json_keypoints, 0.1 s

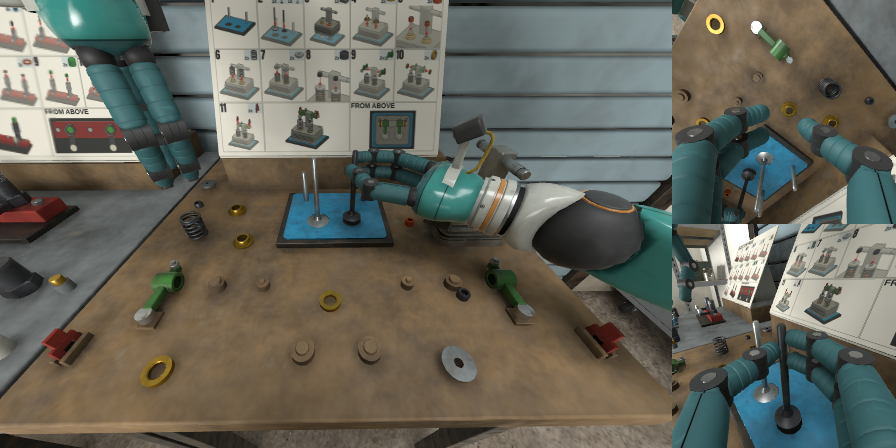R 481 -33 110, 57 82 -1, 82 -57 -1, 3, tips 0 -11 146, 12 9 147, -12 9 147. L 410 170 152, 0 0 -100, 77 64 1, 25, tips 0 21 146, 12 -21 147, -12 -21 147. Base. Head 0 40. Camera 193 0 250, 77 0 -64, 0 -100 0
{"right": {"points": [413.4, -131.9, 110.7, 471.9, -26.5, 109.6, 490.7, -39.4, 109.4], "thumb": [0.0, -11.1, 145.5], "index": [11.5, 8.7, 146.7], "middle": [-11.5, 8.9, 146.9]}, "left": {"points": [409.4, 169.4, 272.0, 427.1, 184.3, 152.1, 392.9, 155.6, 151.8], "thumb": [0.0, 21.1, 145.9], "index": [11.5, -20.6, 146.7], "middle": [-11.5, -20.6, 146.8]}, "base": [0.0, 0.0, 0.000], "head": [-0.001, 0.696]}

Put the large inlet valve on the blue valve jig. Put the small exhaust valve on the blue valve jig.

{"right": {"points": [413.0, -132.5, 101.2, 472.7, -27.9, 100.9, 489.2, -39.2, 100.9], "thumb": [0.0, -0.1, 140.4], "index": [11.5, 0.0, 142.9], "middle": [-11.5, -0.1, 143.0]}, "left": {"points": [409.5, 169.5, 272.2, 427.2, 184.4, 152.4, 393.0, 155.7, 152.1], "thumb": [0.0, 20.8, 145.8], "index": [11.5, -20.6, 146.6], "middle": [-11.5, -20.7, 146.8]}, "base": [-0.2, -0.2, 0.000]}
